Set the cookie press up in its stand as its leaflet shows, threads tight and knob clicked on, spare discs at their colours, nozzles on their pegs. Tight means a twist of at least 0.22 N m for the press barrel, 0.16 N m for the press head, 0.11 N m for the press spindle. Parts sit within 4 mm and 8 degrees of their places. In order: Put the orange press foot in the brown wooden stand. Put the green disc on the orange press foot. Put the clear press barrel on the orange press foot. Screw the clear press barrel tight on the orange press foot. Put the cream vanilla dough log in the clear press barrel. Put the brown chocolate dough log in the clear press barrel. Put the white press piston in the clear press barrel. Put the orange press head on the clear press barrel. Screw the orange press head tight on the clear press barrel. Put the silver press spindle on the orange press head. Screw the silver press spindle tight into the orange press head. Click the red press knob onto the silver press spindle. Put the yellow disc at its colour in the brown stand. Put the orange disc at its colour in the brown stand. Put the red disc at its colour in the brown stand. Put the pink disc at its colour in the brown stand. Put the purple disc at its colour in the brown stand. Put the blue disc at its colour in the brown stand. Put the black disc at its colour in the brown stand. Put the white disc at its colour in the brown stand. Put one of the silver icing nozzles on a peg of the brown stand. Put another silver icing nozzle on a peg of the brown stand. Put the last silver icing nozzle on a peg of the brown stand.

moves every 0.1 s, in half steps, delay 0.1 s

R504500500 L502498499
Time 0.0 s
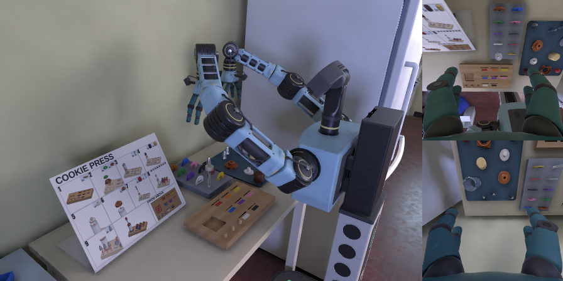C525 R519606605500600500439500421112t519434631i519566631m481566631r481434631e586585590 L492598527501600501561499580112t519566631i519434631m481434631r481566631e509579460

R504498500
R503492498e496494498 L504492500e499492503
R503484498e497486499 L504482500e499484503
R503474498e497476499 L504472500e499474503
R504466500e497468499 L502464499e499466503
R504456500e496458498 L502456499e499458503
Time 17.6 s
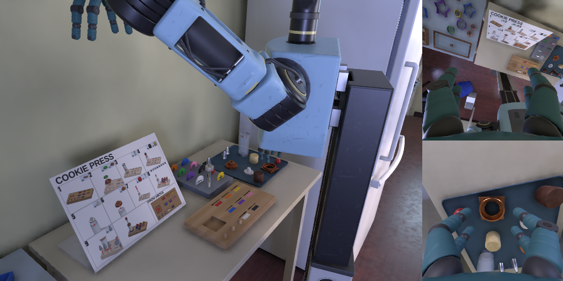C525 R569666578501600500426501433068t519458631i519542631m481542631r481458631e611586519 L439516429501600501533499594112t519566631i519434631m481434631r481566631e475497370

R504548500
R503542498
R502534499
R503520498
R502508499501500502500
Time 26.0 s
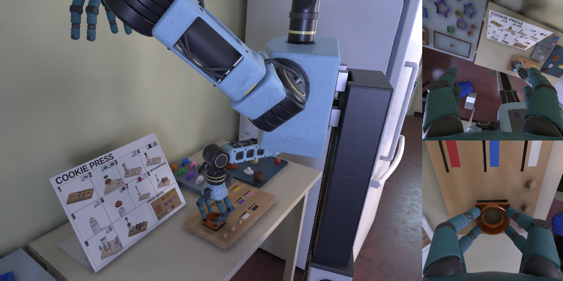C525 R504668470500600495579497439041t519472630i519529631m481529631r481472631e571607508 L439516428501600501533499594112t519566631i519434631m481434631r481566631e475497370

R501510506494500499500i502468488m502468487r502531488
R501506509i502468488m502468488r502531488
R501506506506500501500i502468488m502468488r502531488
R503506501511500503500i502468488m502468488r502531488
R501508497514500503500i502468487m502468487r502531488
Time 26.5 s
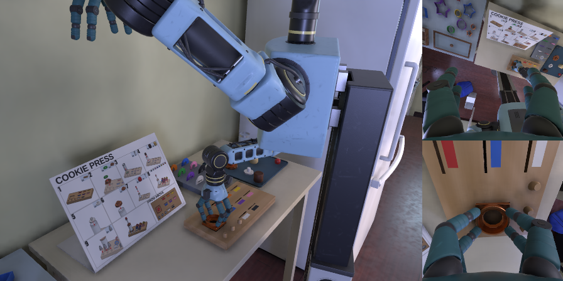C525 R504671471501600493579495439041t519472630i519529631m481529631r481472631e571607509 L439516428501600501533499594112t519566631i519434631m481434631r481566631e475497370

R501510497513500501500i502468487m502468487r502531488
R502508499i502468487m502468487r502531488
R502504499i502468487m502468487r502531488
Ri502468488m502468488r502531488
Ri502468488m502468488r502531488
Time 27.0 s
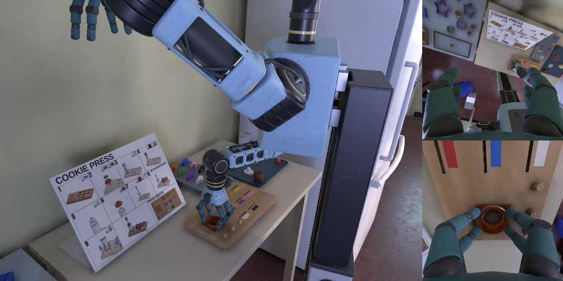C525 R504672470500600500579500439041t519472630i519529631m481529631r481472631e570608507 L439516428501600501533499594112t519566631i519434631m481434631r481566631e475497370

R503500501i502468487m502468487r502531488
Ri502468487m502468487r502531488
Ri502468487m502468487r502531488
Ri502468488m502468488r502531488
Ri502468488m502468488r502531488
Rt499514496i502475492m502475492r502524492
Rt500505499i501491498m501491498r501508498
Rt500499500i500501500m500501500r500499500
Rt500497500i500503500m500503500r500497500
Rt500495500i500505500m500505500r500496500
Rt499488500i500511500m500511500r500489500
Rt499489501i500512500m500512500r500488500
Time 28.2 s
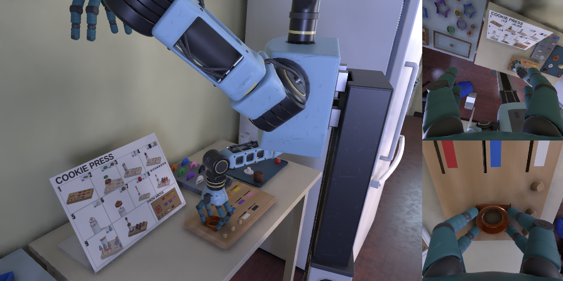C525 R504672471500600500579500439049t520468630i519533631m481533631r481468631e570608507 L439516428501600501533499594112t519566631i519434631m481434631r481566631e475497370

Rt499493501i500507500m500507500r500492500
Ri500502500m500502500r500497500
Rm500499500r500501500
R501496502t500501500r500501500
R500478504
R497456511
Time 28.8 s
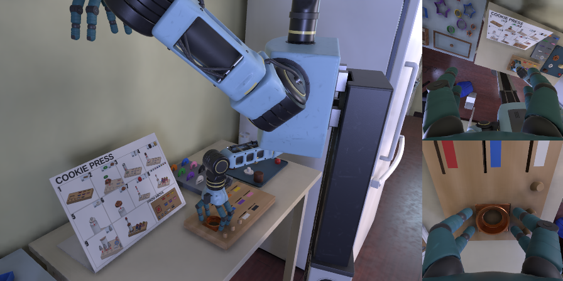C525 R504672471500600500579500438066t518459631i519541631m481541631r481459631e570608507 L439516428501600501533499594112t519566631i519434631m481434631r481566631e475497370

R489438528e499498510
R480430550
R467430575
R456436596
R450448609
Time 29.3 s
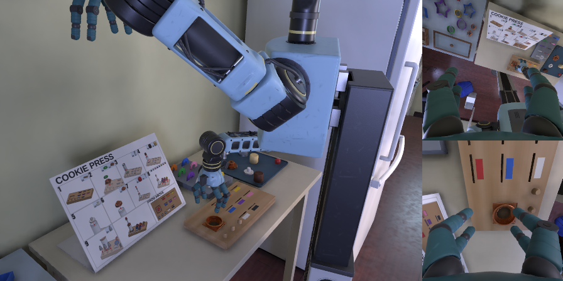C525 R500659480500600500579500438065t518460631i519541631m481541631r481459631e569607511 L439516428501600501533499594112t519566631i519434631m481434631r481566631e475497370

R445456615
R444464618e459488544
R444468618503498501500e458486543
R444476622e459482544
R447482626e458478545
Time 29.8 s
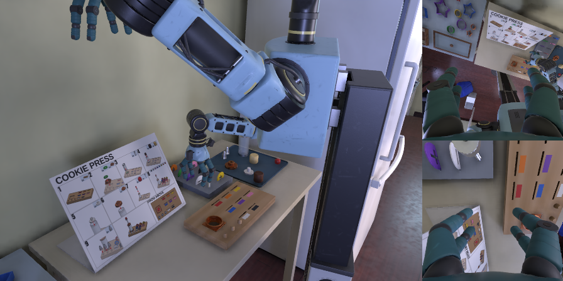C525 R487650506500600500579500439065t518460631i519541631m481541631r481459631e561605522 L439516429501600501533499594112t519566631i519434631m481434631r481566631e475497370

R446490628
R445494627
R442500622
R443508616501500502500
R448520601
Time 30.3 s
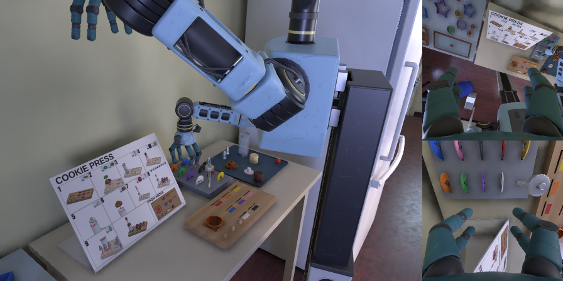C525 R474649533501600500580499439065t518460631i519541631m481541631r481459631e551599531 L439516429500600501533499594112t519566631i519434631m481434631r481566631e475497370

R459530585
R472536560
R483538541
R492528521
R498516508
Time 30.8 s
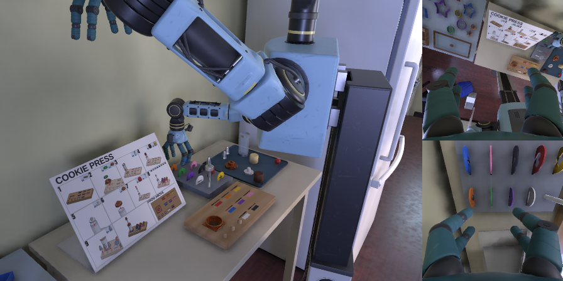C525 R466656549501600499580499439065t518460631i519541631m481541631r481459631e541594535 L439516429500600501533499594112t519566631i519434631m481434631r481566631e475497370

hold
hold
hold
hold
hold
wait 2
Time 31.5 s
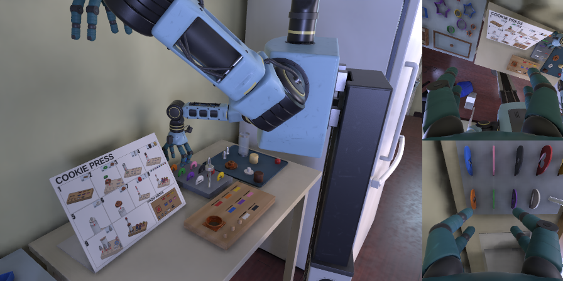C525 R466657550500600500580500439065t518460631i519541631m481541631r481459631e540593534 L439516429501600501533499594112t519566631i519434631m481434631r481566631e475497370

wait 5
R502498496t500512500i500488500m500488500r500512500
hold
Rt500512500i500488500m500488500r500512500
Rt500512500i500488500m500488500r500512500
Rt500512500i500488500m500488500r500512500
Rt500502500i500494500m500494500r500506500
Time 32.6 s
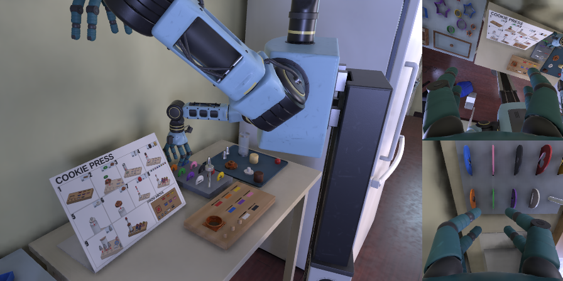C525 R466657549500600500580500439035t518476631i519526631m481526631r481474631e540593534 L439516429501600501533499594112t519566631i519434631m481434631r481566631e475497370

Rt500507498i500490498m500490498r500510498
Rt500503500i500495500m500495500r500504500
Rt500507498i500491498m500491498r500508498
Rt500512496i500483494m500483494r500517494
Rt500502499i500497499m500497499r500503499
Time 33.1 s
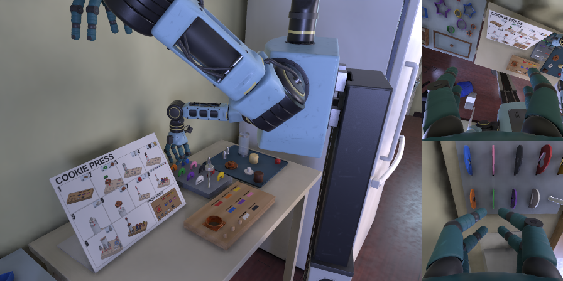C525 R466657549500600500580500439015t518484630i519515630m481515630r481484630e540593534 L439516429501600501533499594112t519566631i519434631m481434631r481566631e475497370

Rt500497502i500504502m500504502r500496502
R503510498
R505530497
R508544497
R509548499
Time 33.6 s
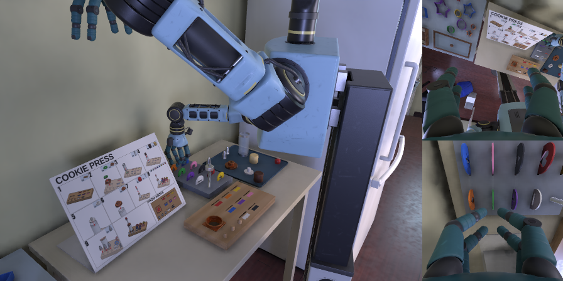C525 R466660549500600500580500439016t518483631i519516631m481516631r481484631e540594534 L439516429501600501533499594112t519566631i519434631m481434631r481566631e475497370

R506544501
R504540502
R504530502
hold
R503506498
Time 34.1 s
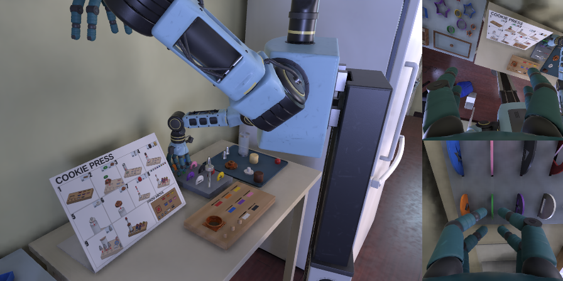C525 R467669550500600500580500439017t518483631i519516631m481516631r481483631e538594532 L439516429501600501533499594112t519566631i519434631m481434631r481566631e475497370

hold
hold
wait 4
Rt500506500i500495500m500495500r500505500
hold
Rt500506500i500495500m500494500r500505500
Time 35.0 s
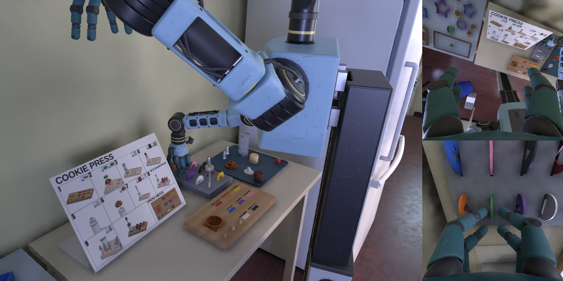C525 R467670549500600500580500439013t518486631i519515631m481515631r481485631e538594532 L439516429501600501533499594112t519566631i519434631m481434631r481566631e475497370

Rt500506500i500494500m500494500r500505500
Rt500506500i500495500m500494500r500505500
Rt500506500i500495500m500494500r500505500
Rt500501500i500499500m500495500r500505500
Rt500502499i500497499m500499499r500501499
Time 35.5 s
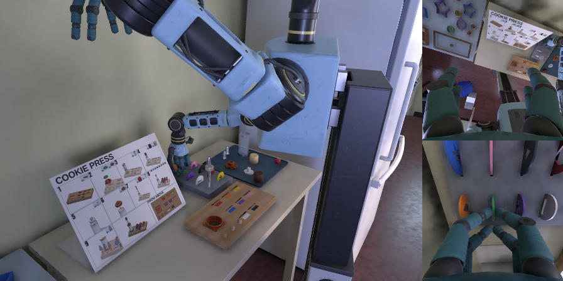C525 R467670550500600500580500439000t518493632i519509632m481507631r481492631e538594532 L439516429501600501533499594112t519566631i519434631m481434631r481566631e475497370

Rt500510495i500485493m500488494r500512494
Rt500518490i500474485m500477485r500523486
Rt500522487i500467478m500470479r500530480
hold
R502488499
R500468500
R501444497e509500506
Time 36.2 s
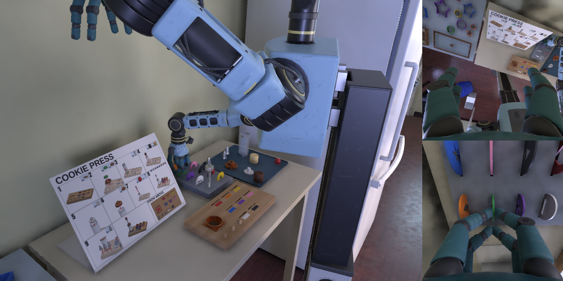C525 R467670549500600500580500439000t518495631i519508631m481504630r481494630e538594532 L439516429501600501533499594112t519566631i519434631m481434631r481566631e475497370

R504420495e514500510
R512410478
R526410451
R537422423
R546436400
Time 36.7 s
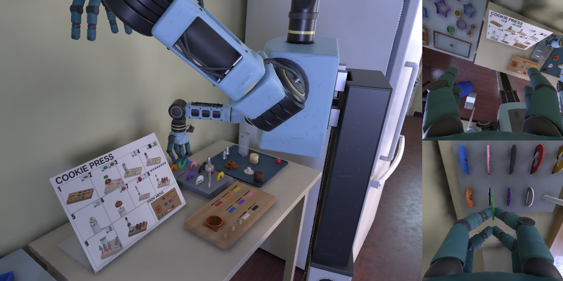C525 R468654546499600501579501439000t518495630i519508631m481504630r481494630e544595534 L439516429501600501533499594112t519566631i519434631m481434631r481566631e475497370

R550454388491504494500
R552472383479512489500
R551488381466520484500
R548500380457526477500e505520464
R544508382450530470500e502510480
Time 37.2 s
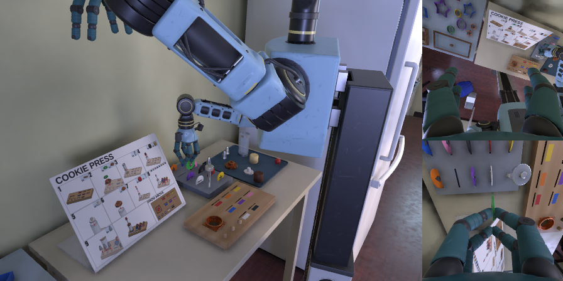C525 R478644522503600492576492435000t518495630i519508631m481504630r481494630e552600529 L439516429501600501533499594112t519566631i519434631m481434631r481566631e475497370

R543514384447532465500e497502495
R544520385445532461500e498498501
R546528386446532459500e502500499
R547536390447530457500e503508482
R544544392453526459500
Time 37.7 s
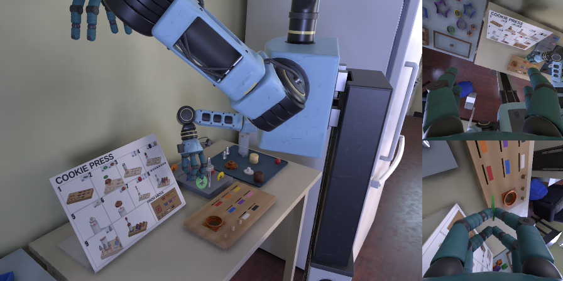C525 R488647496521586454552450431000t518495630i519508631m481504630r481494630e553601527 L439516429501600501533499594112t519566631i519434631m481434631r481566631e475497370

R538550403461522463500
R537552416469516470500
R529550437478512481500
R523546457488506489500
R513536475
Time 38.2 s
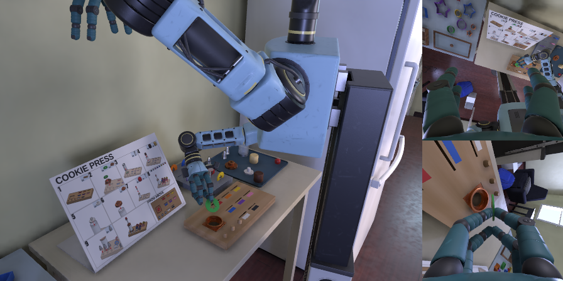C525 R497657475531562428525422443000t518495630i519508631m481504630r481494630e553605518 L439516428501600501533499594112t519566631i519434631m481434631r481566631e475497370

R507522489
hold
hold
hold
hold
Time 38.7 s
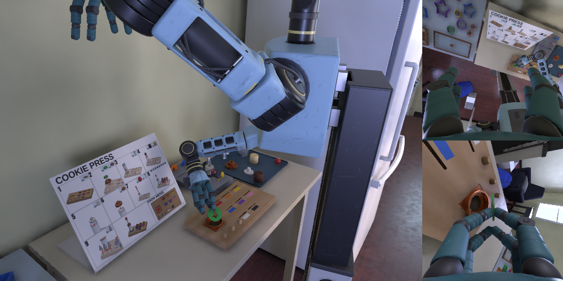C525 R498662472532560427523420444000t518495630i519508631m481504630r481494630e553605516 L439516429501600501533499594112t519566631i519434631m481434631r481566631e475497370

Rt500519489i500468477
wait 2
R502508499
R502516499
R502514499
R502508499
hold
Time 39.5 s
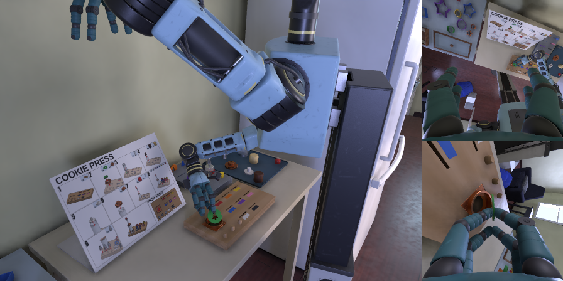C525 R498664472532560427523420444000t518495630i519508631m481504630r481494630e552605515 L439516429501600501533499594112t519566631i519434631m481434631r481566631e475497370

hold
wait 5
R503502501
R504508500
R503514498
R502514499
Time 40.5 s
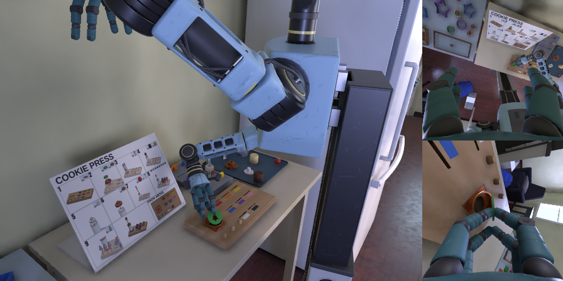C525 R498666472532560427523420444000t518495630i519508631m481504630r481494630e552605515 L439516429501600501533499594112t519566631i519434631m481434631r481566631e475497370

hold
R503502501
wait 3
Rt500515492i500474484m500478486r500522487
Rt500505498i500491496m500492496r500508496
Rt500499500i500501500m500501500r500499500
Rt500497500i500503500m500503500r500497500
